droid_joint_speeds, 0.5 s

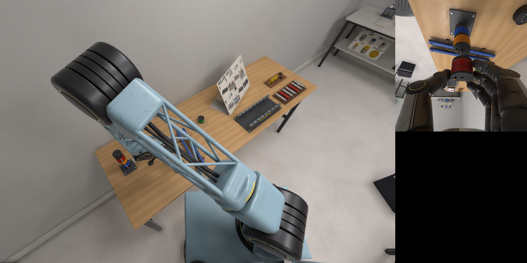R joints -60 52 -8 119 119 -33 -106, 491 304 999, 39 -44 -81, 77 63 3, 43, tips 0 -32 176, 30 32 178, 0 34 178, -30 26 178. Torso joints 755. Base. Camera 11 200 1894, 55 -3 -83, -6 -100 0

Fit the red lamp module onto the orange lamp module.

[-0.01, 0.12, -0.01, -0.05, -0.07, 0.05, 0.10, 0.82, 0.000, -0.002, 0.001, 0.000, 0.002, 0.001, 0.000, 0.002, 0.000, 0.000, 0.000, -0.001, 0.000, 0.000, 0.000, 0.000]
